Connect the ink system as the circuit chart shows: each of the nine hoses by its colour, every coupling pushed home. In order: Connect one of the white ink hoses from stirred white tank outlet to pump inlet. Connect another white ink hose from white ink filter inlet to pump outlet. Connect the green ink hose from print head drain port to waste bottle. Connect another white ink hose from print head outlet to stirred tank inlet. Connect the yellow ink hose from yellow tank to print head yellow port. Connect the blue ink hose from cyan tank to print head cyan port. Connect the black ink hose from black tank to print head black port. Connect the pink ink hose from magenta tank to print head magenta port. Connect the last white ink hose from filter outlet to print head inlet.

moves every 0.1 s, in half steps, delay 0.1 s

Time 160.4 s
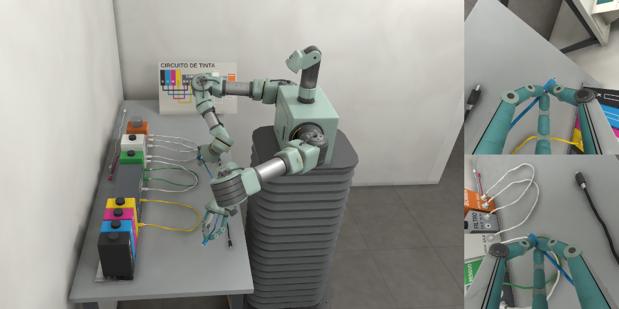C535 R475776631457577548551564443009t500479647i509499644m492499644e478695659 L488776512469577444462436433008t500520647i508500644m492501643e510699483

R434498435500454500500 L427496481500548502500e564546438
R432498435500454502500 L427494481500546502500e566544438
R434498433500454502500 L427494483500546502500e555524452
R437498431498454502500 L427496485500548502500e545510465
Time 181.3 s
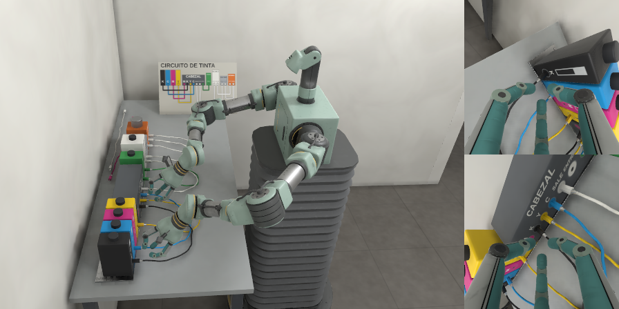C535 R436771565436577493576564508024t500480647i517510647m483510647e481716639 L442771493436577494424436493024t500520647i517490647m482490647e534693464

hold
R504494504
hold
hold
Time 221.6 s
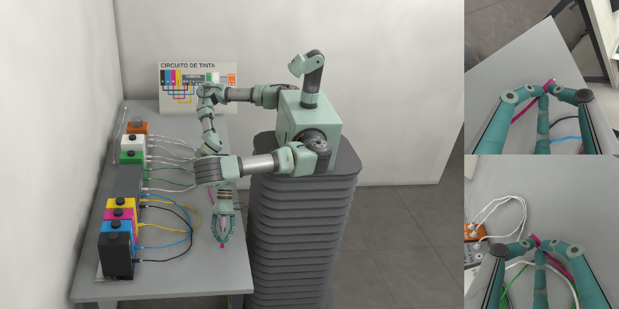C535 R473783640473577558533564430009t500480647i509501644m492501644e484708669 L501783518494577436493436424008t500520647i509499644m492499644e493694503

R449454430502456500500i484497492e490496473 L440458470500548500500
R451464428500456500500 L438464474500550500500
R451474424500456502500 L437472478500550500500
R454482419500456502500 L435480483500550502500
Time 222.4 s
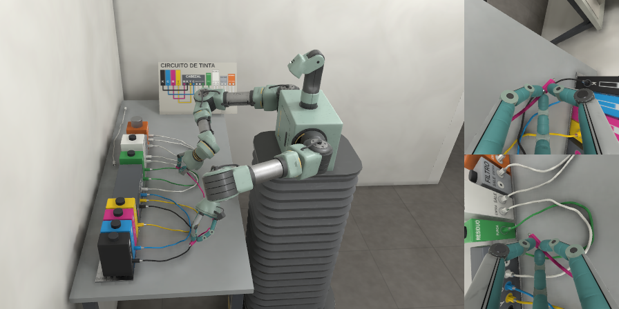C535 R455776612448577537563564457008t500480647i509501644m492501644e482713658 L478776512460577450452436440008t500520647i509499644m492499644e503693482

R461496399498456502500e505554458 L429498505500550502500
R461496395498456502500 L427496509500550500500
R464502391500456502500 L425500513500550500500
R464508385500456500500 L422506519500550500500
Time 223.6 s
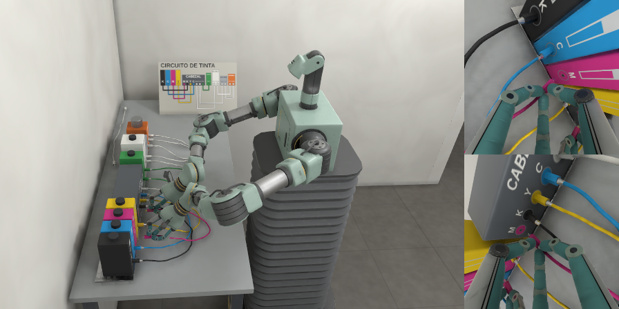C535 R435784555436577495576564507008t500480647i509501644m492501644e484727627 L438784522436577493424436492008t500520647i509499644m492499644e508704475

R484500497498498500500
L498496504
L502496502500500502500
L502496502
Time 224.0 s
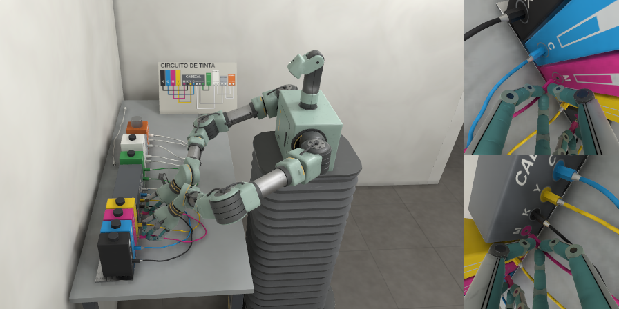C535 R433785554436577494576564508008t500480647i509501644m492501644e484726626 L436785522436577494424436493008t500520647i509499644m492499644e508704475

hold
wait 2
L504496504
R504498506 L504496506
L503496508
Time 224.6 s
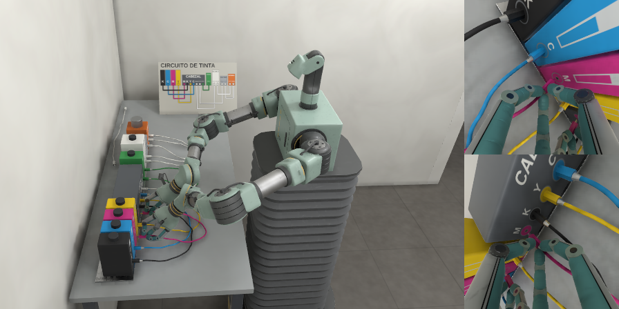C535 R433785554436577494576564508008t500480647i509501644m492501644e484726626 L436785522436576494424436493008t500520647i508499644m492499644e508704475

R504498506 Le491496511
hold
hold
hold
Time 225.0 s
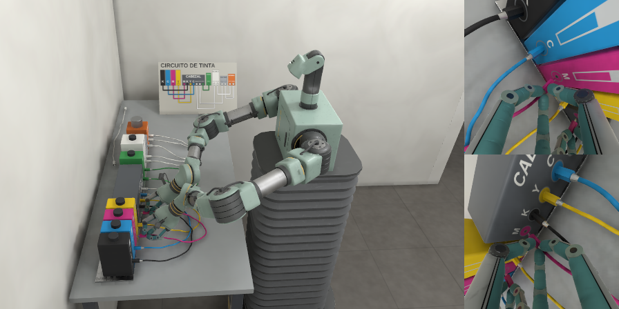C535 R433785555436577494576564508008t500480647i509501644m492501644e484726626 L436785523436576494424435493008t500520647i508499644m492499644e507703476

R498496502 L500498500
R492494501 L498498498
R486492501 L492498497
R486494501 L490498499
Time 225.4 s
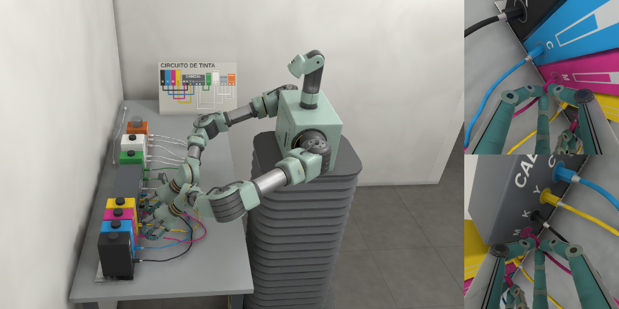C535 R431785555436577494576564508008t500480647i509500644m492501644e484726626 L435785522436576494424436492008t500520647i508499644m492499644e507703476

R486496501 L488498501
R488496501 L488496501
R490496503
R492496503
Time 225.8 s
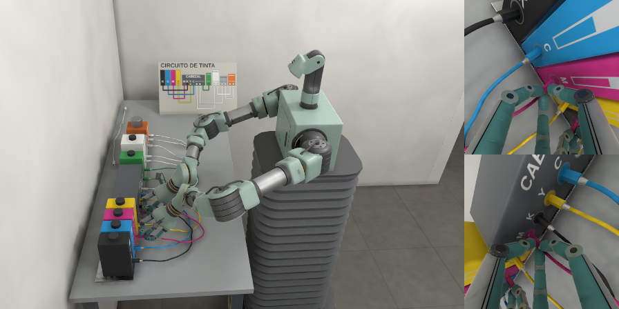C535 R430784554436577494577564508008t500481647i508501644m492501644e484726625 L433785522436577494424436492008t500520647i508499644m492499644e507703477

L494498502
hold
hold
hold
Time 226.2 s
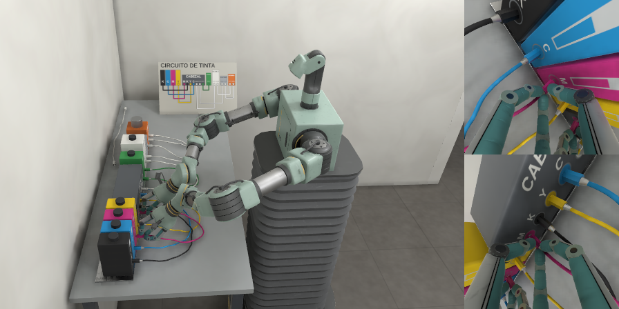C535 R430784554437577494577564508008t500481647i508501644m492502644e484726625 L433785522436577494424436493008t500519647i508499644m492498644e506703477

R490496503499500508500 L490496499497500508500
R486496505499500516500 L484494499497500514500
R482496505499500518500 L478494496499500518500
R478496504499500518500 L476492496499500516500
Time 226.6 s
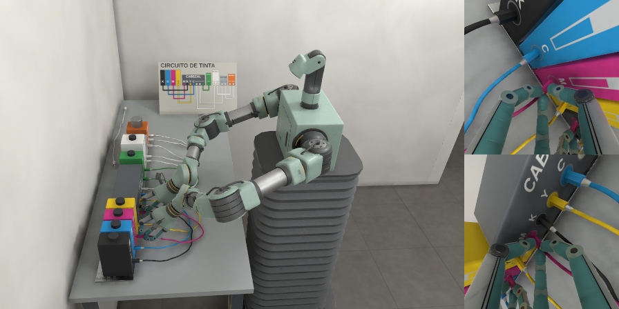C535 R429784554432573493573568508009t500481647i508503644m492503644e485727626 L432785522432573494427432493009t500519647i508497645m492497645e507705477

L476494498499500512500
L482496499
hold
Li486506492m514506492
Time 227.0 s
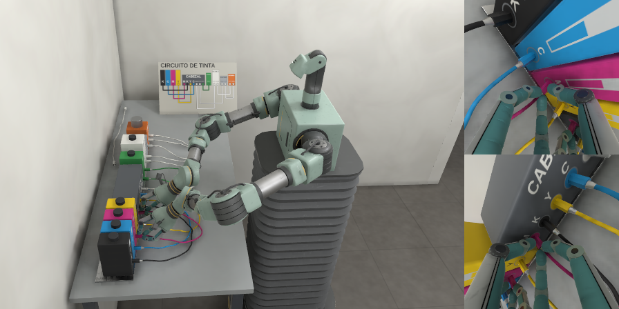C535 R428784554429570493570571507009t500481647i508504644m492504644e485727625 L431784522429570494430429493009t500520647i508496645m492496645e507707477

hold
R490498505i504504501m495504501 L488496499i505496501m495497501
R502496506i512508503m489507503 L500494500i512493502m489493502
R516490507500502500500i513508503m487508503 L516488501498498500500i513492502m487492502
R538470507500500494500i512507503m489506503 L538468505500500494500i512493502m489493502
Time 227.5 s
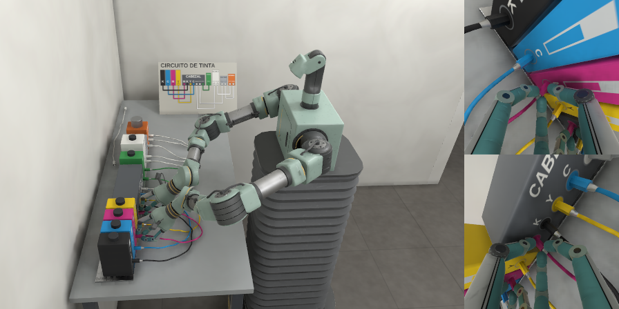C535 R427784555429570493570572507021t500481647i515509646m484510646e485727626 L430784522429570493430429493022t500520647i516491646m484491646e507707476

R550442508501500488500i509506502m497502501 L550440506501500490500i503498501m497498501
R550422508501500486500m502499500 L552422508501500486500i498501500m502501500
R544424507501500486500i499499500m504498499 L545424509501500486500
R528448504501500488500i495497499m503498499 L528446506501500488500m503502499
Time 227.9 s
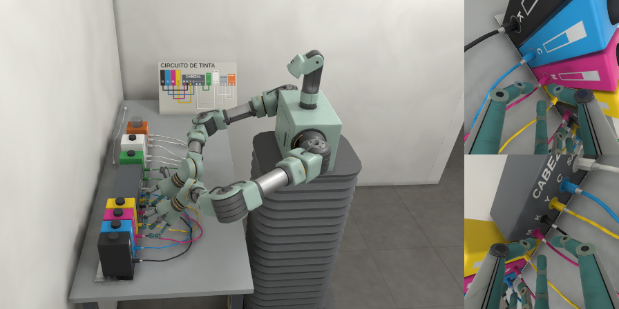C535 R435774556434575493574566507029t500481647i523514648m481511647e483722629 L438774522434575494426433493026t500520647i519489647m481489647e510698472

R512474503
Ri496497499 Li499501500
hold
hold
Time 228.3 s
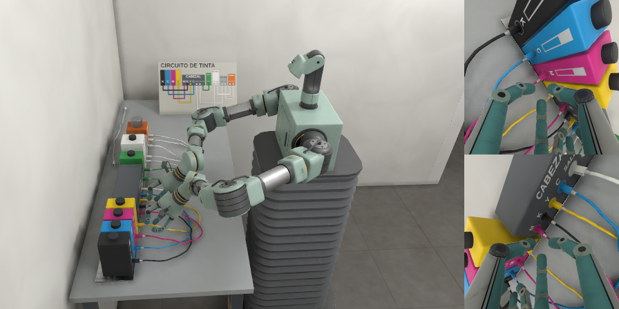C535 R436771556437577494577564508024t500481647i518510647m483510647e482720629 L440771522436577494424436493024t500520647i517490647m483490646e510694472

hold
hold
R504496504 L504496502
R504496502 L504496502
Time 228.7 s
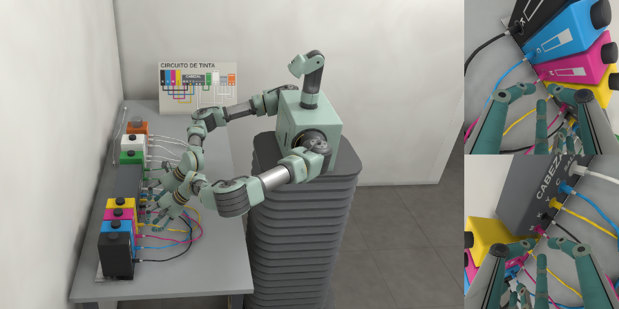C535 R437771556436577494577564508024t500481647i517510647m483510647e482720629 L440771523436577494424436493024t500520647i517490647m483490646e510694472

R504496502
hold
L502496502
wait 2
B499498501
B498493505
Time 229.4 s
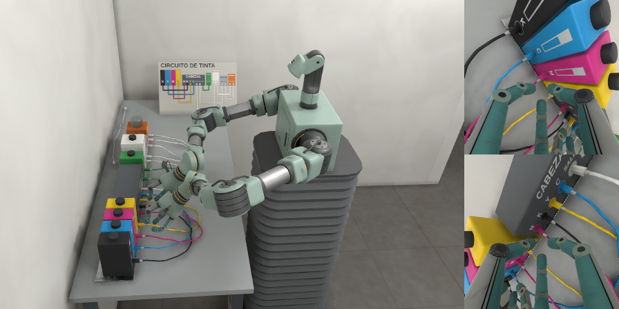C535 R437771556436577494577564508024t500481647i517510647m483510647e482720629 L440771523436577494424436492024t500520647i517490647m483490646e510694472

B496485510
B493477516
B490469522
B488462527
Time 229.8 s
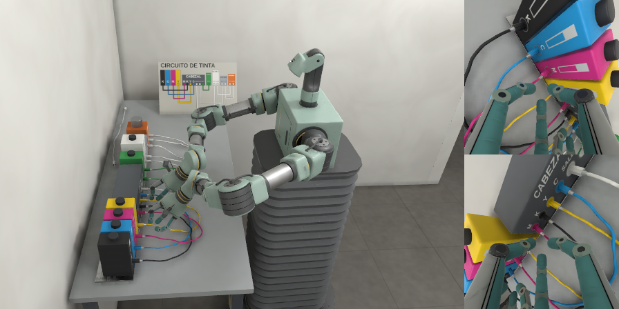C535 R440771559437577490576564512024t500481647i517510647m483510647e482720635 L446771526437577491424436489024t500520647i517490647m483490646e517694478

B487455531
B485449536
B484443540
B483438543
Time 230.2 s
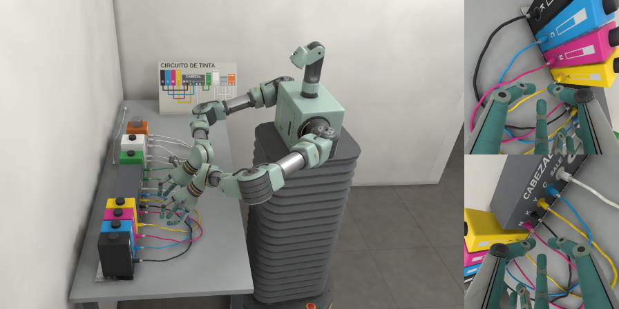C535 R448771566438577484574564520024t500481647i517510647m483510647e481720645 L456771534438577484426436481024t500520647i517490647m483490646e531694493

B482434546
B481432548
B480430549
B480428550
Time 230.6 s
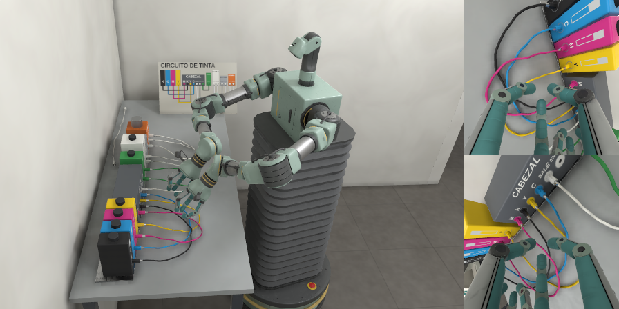C535 R455771575441577476571564529024t500481647i517510647m483510647e478720659 L468771544440577477429436472024t500520647i517490647m483490646e549694515

B480427551
B480428550
B480430549
B481433547
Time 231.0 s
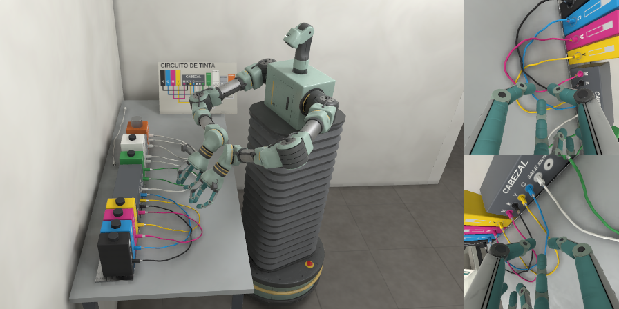C535 R463771589445577467566564540024t500481647i517510647m483510647e474720673 L481771560445577467434436461024t500520647i517490647m483490646e564694541

B483436545
B484441541
B485446538
B486452534
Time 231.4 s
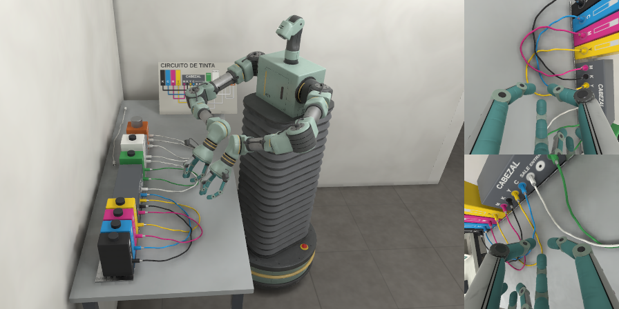C535 R467771599450577461561564547024t500481647i517510647m483510647e468720684 L488771573449577461439436453024t500520647i517490647m483490646e574694564

B487458530
B489465524
B492473519
B494481514
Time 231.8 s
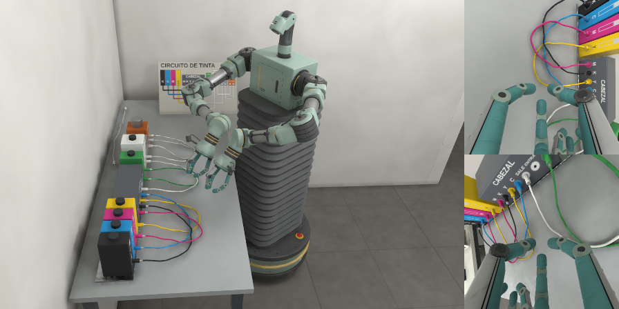C535 R470770605452577457558564551024t500481647i517510647m483510647e464720691 L492770581452577458442436449024t500520647i517490647m483490646e578694579

B496489508
hold
B502503498
R500498500 B505507494
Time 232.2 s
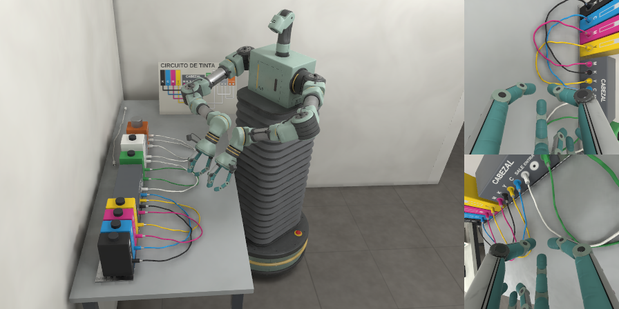C535 R470771605452577457557564551024t500481647i517510647m483510647e463720691 L492771580452577458443436449024t500520647i517490647m483490646e579694581

B506507494
hold
hold
hold
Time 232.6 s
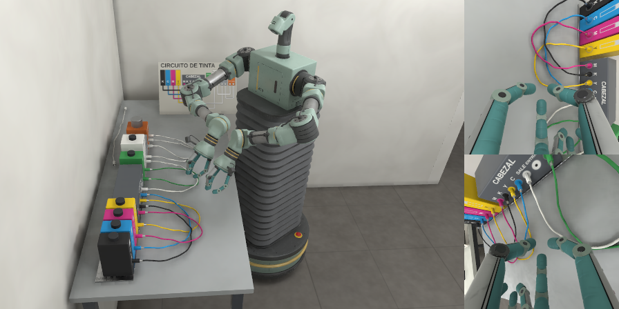C535 R469771604452577458558564551023t500481647i517510647m483510647e463720690 L491771579451577458442436450024t500520647i517490647m483490646e577694578

L499494507
hold
R501500498
hold
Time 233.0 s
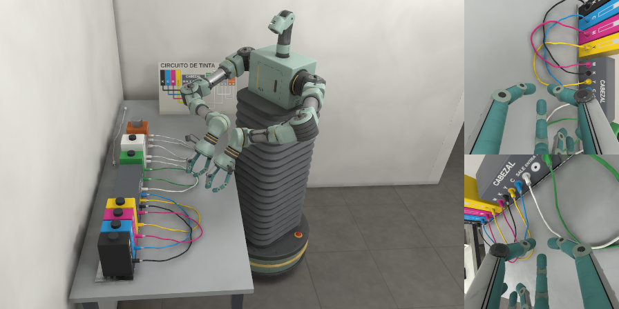C535 R469771604452577458558564551023t500481647i517510647m483510647e463720690 L491771579452577458442436450024t500520647i517490647m483490646e577694578

hold
hold
hold
hold
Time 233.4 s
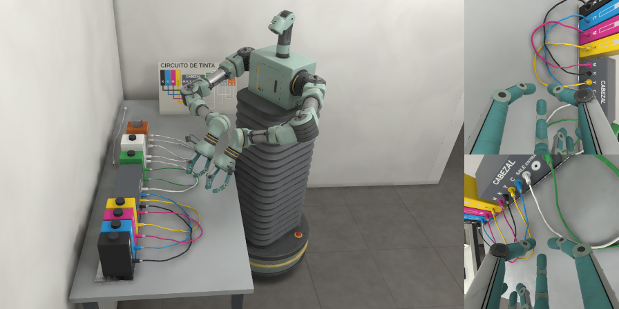C535 R469771604452577458558564551023t500481647i517510647m483510647e463720690 L491771579452577458442436450024t500520647i517490647m483490646e577694578

hold
hold
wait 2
B501502499
B501504497
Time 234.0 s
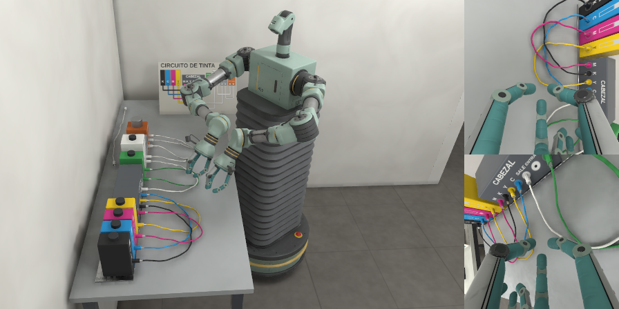C535 R469771604452577458558564551023t500481647i517510647m483510647e463720690 L491771579452577458442436450024t500520647i517490647m483490646e577694578

B502505496
B501504497
R498494509t500505500i496498500m504497500 B499499501
R483486537501506498500
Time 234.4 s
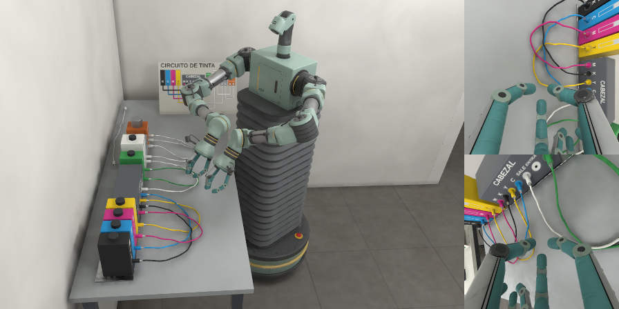C535 R469771603452577458558564551022t500481647i517509647m483510647e463720690 L490771577451577459442436450024t500520647i517490647m483490646e577694577

R468476572501512496500t500505500i496498500m504498500
R451468597504518493500t500505500i495497500m505498500
R448468608505520491500t500505500m505498500
R443464614505520491500t500505500i495497500m504497500
